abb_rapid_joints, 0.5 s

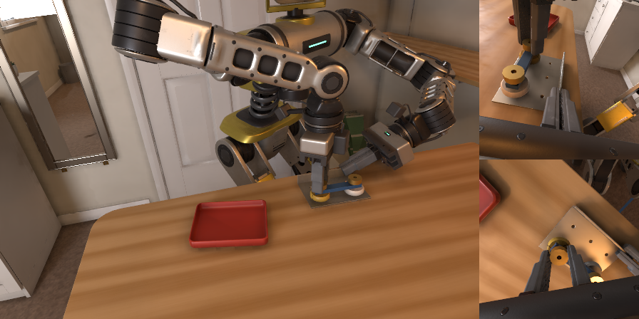R joints -34 118 29 132 -78 69 -145, 321 -271 824, 0 0 -100, -33 94 0, 25. L joints 64 11 -80 87 120 -57 113, 316 -165 802, -49 -74 -45, -83 55 0, 3. Torso joints 264. Base. Camera 612 -709 1189, -67 55 -51, 67 73 -9
T_ROB_R: MoveAbsJ [-34.2,118.0,29.4,131.8,-77.5,69.0,-144.7], vmax, fine, tool0;
T_ROB_R: g_MoveTo 25.1;
T_ROB_L: MoveAbsJ [63.9,11.1,-80.1,86.8,119.7,-57.1,112.7], vmax, fine, tool0;
T_ROB_L: g_MoveTo 2.6;
Set_torso [264.3];
Set_base [0.0,0.0,0.0];

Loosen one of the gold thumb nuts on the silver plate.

T_ROB_R: MoveAbsJ [-34.2,118.0,29.5,131.8,-77.5,69.1,-147.0], vmax, fine, tool0;
T_ROB_R: g_MoveTo 39.1;
T_ROB_L: MoveAbsJ [63.9,11.1,-80.0,86.8,119.7,-57.2,112.6], vmax, fine, tool0;
T_ROB_L: g_MoveTo 0.5;
